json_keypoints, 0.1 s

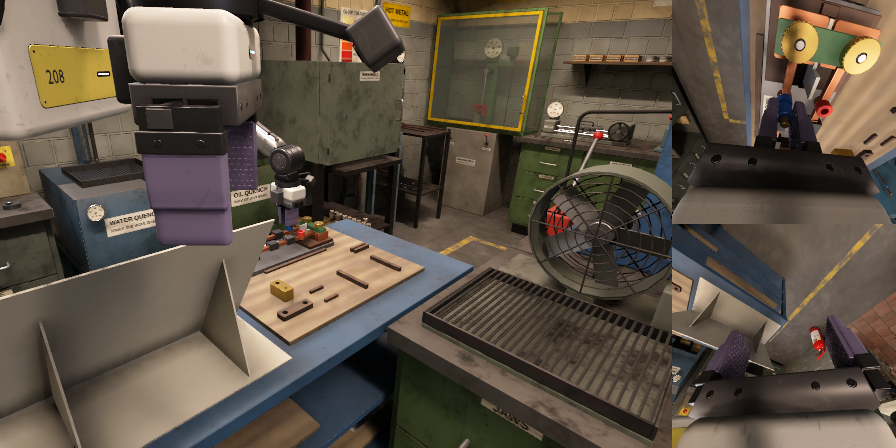R 347 -356 428, 0 0 -100, 0 -100 0, 94. L 337 468 94, 0 0 -100, 67 -74 0, 17. Base. Camera 411 -615 510, 5 93 -37, 100 -5 3
{"right": {"points": [346.8, -356.1, 548.3, 346.9, -299.2, 428.3, 347.0, -413.2, 428.4]}, "left": {"points": [337.4, 468.4, 213.9, 349.6, 454.7, 93.9, 325.1, 482.0, 93.9]}, "base": [0.0, 0.0, 0.000]}

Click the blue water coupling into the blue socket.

{"right": {"points": [346.5, -356.4, 548.7, 346.5, -299.6, 428.6, 346.6, -413.6, 428.8]}, "left": {"points": [336.6, 467.6, 207.9, 343.0, 460.0, 87.9, 329.7, 474.9, 87.9]}, "base": [-0.1, 0.0, 0.000]}
